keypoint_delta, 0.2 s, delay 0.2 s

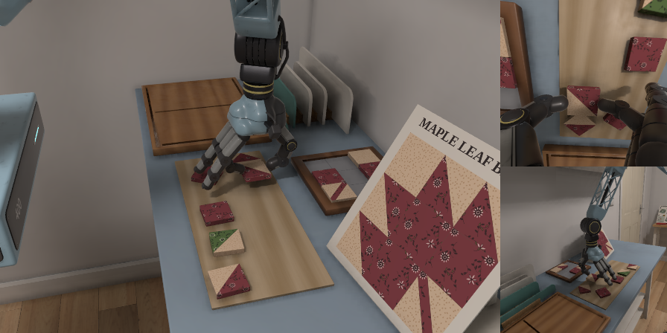R 16 551 863, -2 100 0, -95 -2 -30, 47, tips 0 -37 159, 30 111 167, 0 33 160, -30 114 166. Camera 598, 0 53 85, 100 -1 0

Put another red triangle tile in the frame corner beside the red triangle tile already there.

R590486492481500471507498531t500502499i500500500m500497499r500502499
